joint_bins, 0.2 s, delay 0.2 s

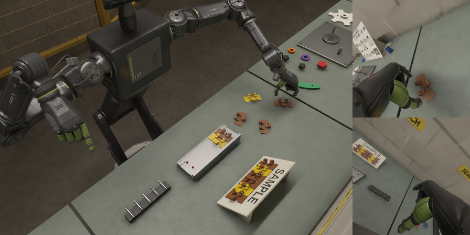R joints 35 83 26 121 96 -114 30, 297 -403 402, 0 0 -100, 100 0 0, 72, tips 15 -12 123, 15 106 124, 6 44 75, -10 40 66, -21 39 60. L joints 79 79 -101 95 48 -52 73, 478 518 48, 0 -1 -100, -80 -60 0, 44, tips 15 -5 125, 15 -86 126, 6 -43 74, -10 -40 66, -21 -39 60. Torso joints 462. Base. Camera 872 -555 1066, -49 45 -75, 70 72 -3

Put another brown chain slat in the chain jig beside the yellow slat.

128 128 128 128 128 128 128 191 128 128 128 128 128 128 128 128 128 128 128 128 128 128 128 128 128 128 128 128 128 128 103 128 126 128 128 131 128 128 128 127 128 128 128 128 128 128 128 128 128 128
